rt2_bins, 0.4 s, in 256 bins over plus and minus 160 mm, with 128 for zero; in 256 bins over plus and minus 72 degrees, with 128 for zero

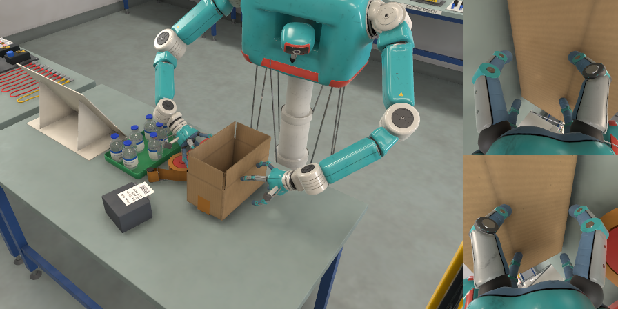R 437 -127 111, 4 84 -54, -73 -34 -60, 111, tips 0 -63 123, 62 0 124, 0 62 123, -59 0 124. L 447 89 107, -4 -85 -53, 69 -41 60, 109, tips 0 60 123, 62 0 123, 0 -62 123, -58 0 124. Base. Camera 1299 558 969, -66 -44 -61, -56 83 1

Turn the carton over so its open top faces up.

0 128 124 115 115 129 128 33 128 128 129 128 128 128 128 128 128 126 128 127 128 131 115 142 127 128 33 128 128 128 128 128 128 128 128 128 126 128 128 128 128 128
